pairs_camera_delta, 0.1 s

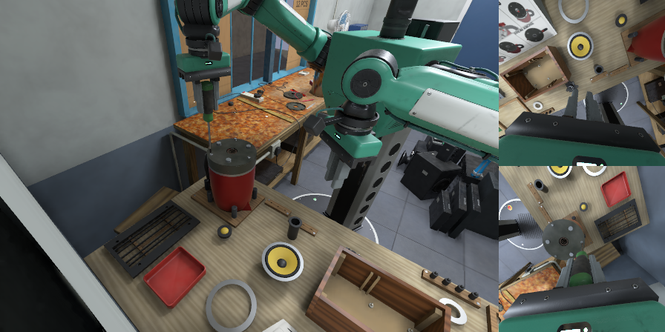R -105 -151 568, -4 79 61, -83 32 -46, 29. L 178 27 476, -4 79 61, -26 -60 76, 15. Base. Camera 602, 4 -79 -61

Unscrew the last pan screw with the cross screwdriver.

R: position x=+1 y=+2 z=+1 rotation rx=-0.1 ry=-0.1 rz=+0.0 grip=-29 | L: position x=+0 y=+0 z=+0 | base forward=+0 left=+0 turn_left=+0.0
